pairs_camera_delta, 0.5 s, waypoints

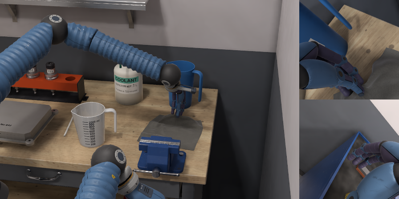R 1 341 1321, 1 88 47, 98 8 -16, 116, tips 15 -27 139, 23 111 142, 6 111 142, -11 111 137. L 121 58 2098, -1 90 43, -30 40 -86, 0, tips 14 -31 144, 23 -44 143, 6 -44 143, -10 -41 138. Camera 1993, -1 -88 -47

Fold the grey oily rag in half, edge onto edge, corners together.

R: position x=+0 y=+0 z=+0 rotation rx=+0.1 ry=+0.0 rz=-0.1 | L: position x=-19 y=+1 z=-66 rotation rx=+0.0 ry=-0.1 rz=+0.1 thumb thumb_x=+1 thumb_y=-15 thumb_z=-1 index index_x=-2 index_y=+8 index_z=-4 middle middle_x=+0 middle_y=+4 middle_z=-3 ring ring_x=+0 ring_y=+0 ring_z=+0
